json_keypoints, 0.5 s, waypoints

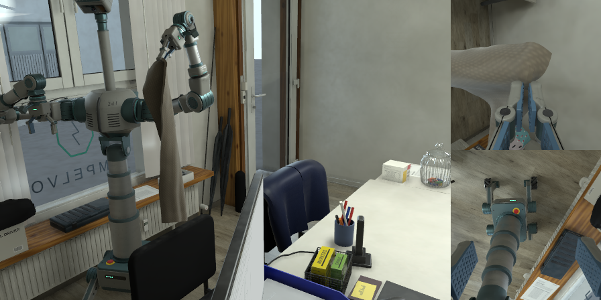R 360 -130 1173, 0 0 -100, 0 -100 0, 96. L 432 461 1475, 79 -15 -60, 54 -31 78, 4. Base. Camera 1779 993 1539, -94 -22 -27, -22 98 -4
{"right": {"points": [360.2, -130.0, 1293.5, 360.3, -72.0, 1173.5, 360.3, -188.0, 1173.5]}, "left": {"points": [337.7, 478.9, 1547.0, 438.4, 456.9, 1484.4, 425.4, 464.5, 1465.5]}, "base": [0.0, 0.0, 0.000]}

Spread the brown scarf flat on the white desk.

{"right": {"points": [360.7, -130.1, 1294.0, 360.5, -72.1, 1174.0, 360.6, -188.1, 1174.0]}, "left": {"points": [338.2, 478.7, 1547.6, 439.6, 456.8, 1485.9, 425.0, 465.3, 1464.8]}, "base": [0.0, 0.2, 0.000]}
